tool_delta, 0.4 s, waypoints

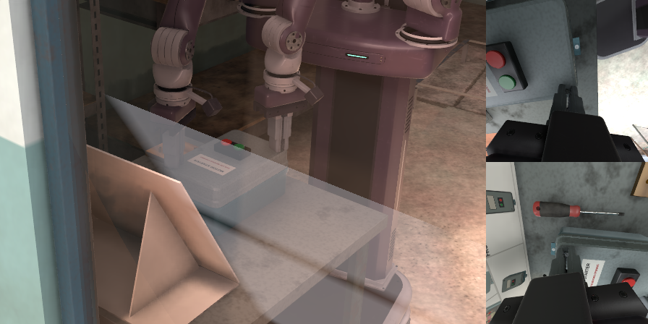R -114 710 1364, 0 100 0, 38 0 93, 8. L 88 710 1442, 0 100 0, 85 0 52, 8. Base. Camera 827, 1 46 89, 100 -2 0

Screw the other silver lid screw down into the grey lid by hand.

R501500499500500608492 L502499499500500608492 B500500500
